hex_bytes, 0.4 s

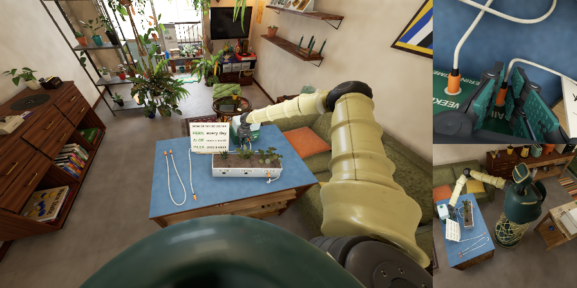R 184 791 735, -2 100 7, -97 -1 -26, 13. Base. Head -11 48. Camera 853, 0 74 67, 100 0 0

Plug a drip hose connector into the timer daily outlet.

81580A7F6807800801C0C800800800800800
